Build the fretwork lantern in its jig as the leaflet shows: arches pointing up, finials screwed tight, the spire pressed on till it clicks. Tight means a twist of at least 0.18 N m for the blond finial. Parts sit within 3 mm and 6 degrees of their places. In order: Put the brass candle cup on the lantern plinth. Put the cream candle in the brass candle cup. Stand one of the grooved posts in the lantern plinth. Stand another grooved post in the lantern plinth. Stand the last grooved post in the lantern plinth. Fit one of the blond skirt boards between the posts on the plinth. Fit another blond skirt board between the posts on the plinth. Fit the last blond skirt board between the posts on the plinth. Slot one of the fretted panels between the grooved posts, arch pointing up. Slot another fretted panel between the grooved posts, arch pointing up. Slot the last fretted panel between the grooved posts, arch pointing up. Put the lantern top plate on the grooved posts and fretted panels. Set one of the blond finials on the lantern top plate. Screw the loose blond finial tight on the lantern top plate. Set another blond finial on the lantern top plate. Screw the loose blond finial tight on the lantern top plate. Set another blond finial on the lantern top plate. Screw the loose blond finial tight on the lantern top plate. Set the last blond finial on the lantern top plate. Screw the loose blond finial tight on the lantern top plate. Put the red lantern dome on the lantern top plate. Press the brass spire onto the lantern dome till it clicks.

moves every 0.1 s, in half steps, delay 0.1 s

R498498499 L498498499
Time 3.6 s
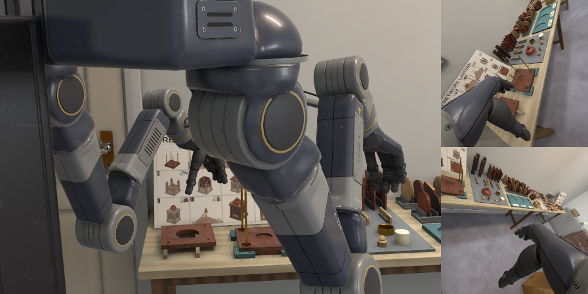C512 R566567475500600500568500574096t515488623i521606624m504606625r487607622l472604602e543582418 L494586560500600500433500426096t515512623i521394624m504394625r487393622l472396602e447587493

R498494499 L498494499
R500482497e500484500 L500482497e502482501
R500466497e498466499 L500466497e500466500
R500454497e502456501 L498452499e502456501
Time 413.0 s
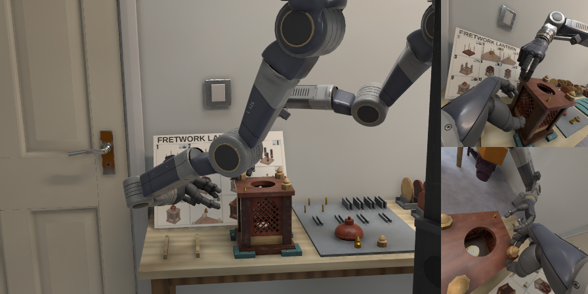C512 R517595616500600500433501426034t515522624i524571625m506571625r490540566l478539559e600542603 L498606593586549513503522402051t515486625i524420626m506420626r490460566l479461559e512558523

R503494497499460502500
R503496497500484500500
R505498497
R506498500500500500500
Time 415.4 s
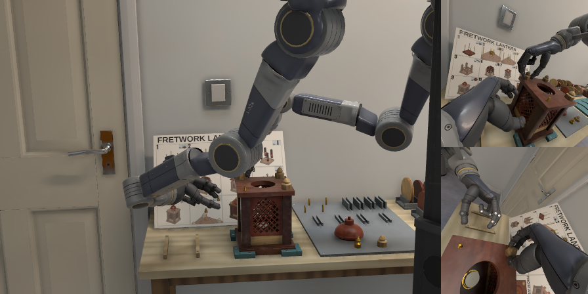C512 R517595616499600499412500547018t514531624i524564625m506564625r490541558l479540553e615561587 L498606592586549513503522402051t515486625i524420626m506420626r490460566l479461559e512558523

R503500500501582498500
R503498500500582497500r500501499l500501498
R503498500500584497500
R503498500501584498500
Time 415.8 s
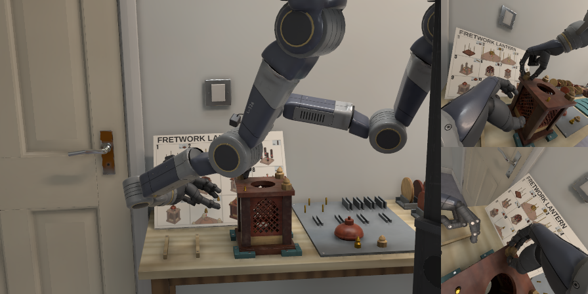C512 R517595616500600499456501590018t515530624i524564625m506563625r490542556l478542551e606560583 L498606592586549513503522402051t515486625i524420626m506420626r490460566l479461559e512558523

R503498500501582498500t504519493r499501499e432466497
R503500500500582500500
R503500500500582500500
R503498500500582500500
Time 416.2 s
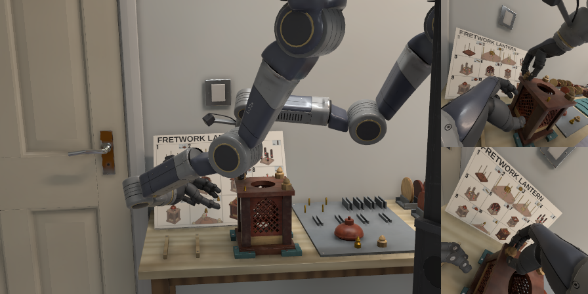C512 R517595616500600500516500599018t515530624i524563625m506562625r490543556l478542551e591552581 L498605592586549513503522402051t515486625i524420626m506420626r490460566l479461559e512558523

R503498500500576500500
R503498500500564500500
R503498500500542500500
R503498500500518500500
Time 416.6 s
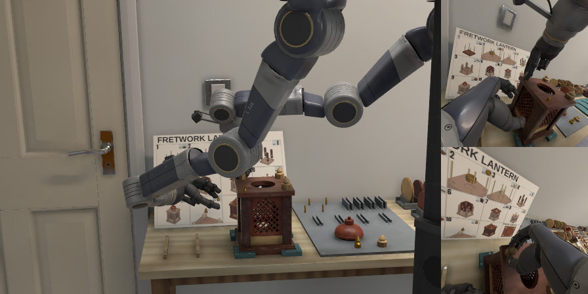C512 R517595616500600500559500581018t515530624i524563625m506562625r490543556l478542551e578541578 L498606592586549514503522402051t515486625i524420626m506420626r490460566l479461559e512558523

hold
hold
R506498500t502518494i498490497m500494497
R506498500500496500500t501508498i499496499m500497499
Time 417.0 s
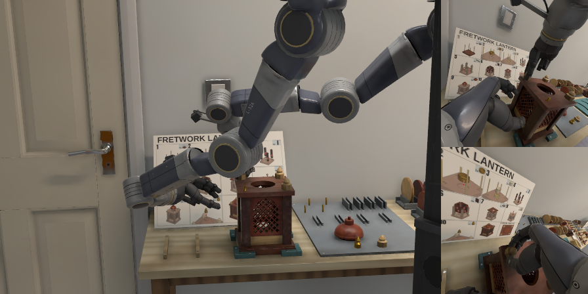C512 R517595616500600500560500580018t515530624i524563625m506562624r490543556l478542551e578540578 L498606592586549513503522402051t515486625i524420626m506420626r490460566l479461559e512558523

R506500500500478500500t500499500i500501500m500501500
R503500500500454500500t500498500i500502500m500502500
R504500498499424502500t500498500i500503500m500503500
R504498498499404502500t500497500i500503500m500504500e592566525
